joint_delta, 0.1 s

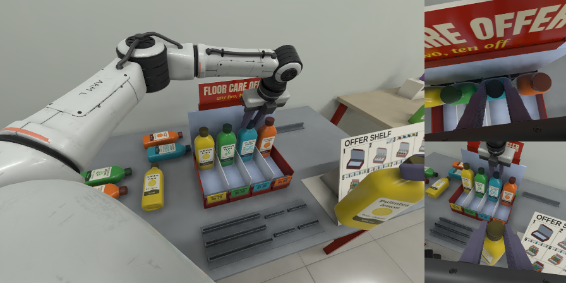R joints 119 64 -101 116 120 -51 -16, 469 -117 385, 32 67 -67, 90 -44 -1, 32. L joints 100 25 -101 72 78 -90 98, 621 231 231, 24 31 -92, 78 -62 -1, 32. Torso joints 397. Base. Head 36 42. Camera 139 49 592, 60 44 -67, 59 -81 0

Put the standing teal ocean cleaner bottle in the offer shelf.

R501503501502501500500468 L500506500513495502509468 B500500500 E500500
